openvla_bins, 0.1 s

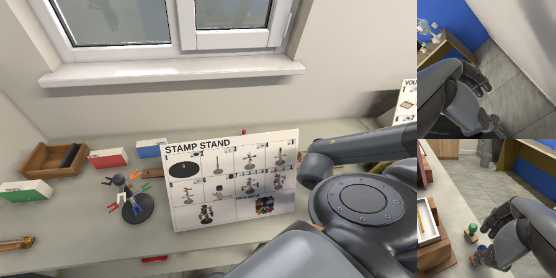R 399 212 550, 26 45 85, 72 50 -48, 31, tips 17 23 124, 26 70 125, 6 71 125, -13 40 67. L -549 264 248, 0 70 72, -8 -71 70, 42, tips 16 -18 123, 26 -76 124, 6 -76 124, -13 -40 67. Base. Camera 625, 0 -70 -72

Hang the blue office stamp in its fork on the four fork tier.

128 129 129 128 128 128 85 128 128 128 128 128 128 128 128 128 128 128 128 128 128 128 128 128 128 111 128 128 128 128 128 128 128 128 128 128 128 128 128 128 128
